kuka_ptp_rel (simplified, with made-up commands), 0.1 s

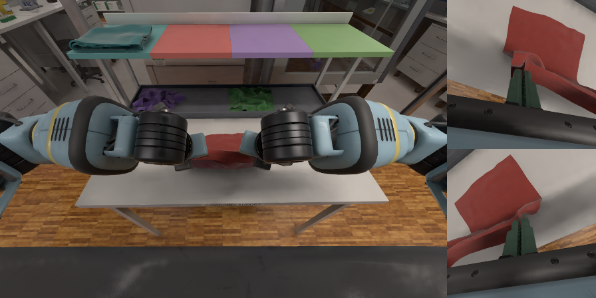R joints 102 31 -81 131 54 -102 109, 440 -94 985, 51 0 -86, -24 -96 -14, 3. L joints 103 31 -82 131 54 -102 105, 437 93 987, 51 1 -86, 17 -98 9, 3. Torso joints 439. Base. Head 0 52. Camera 172 0 1344, 62 0 -78, 0 -100 0

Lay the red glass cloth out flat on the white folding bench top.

R: PTP_REL {A1 -1.00, A2 0.14, A3 -1.05, A4 1.10, A5 -0.88, A6 -0.02, A7 0.01}
R: GRIP(2.1)
L: PTP_REL {A1 -0.89, A2 -0.15, A3 -1.30, A4 1.04, A5 -1.07, A6 -0.11, A7 0.89}
L: GRIP(1.6)
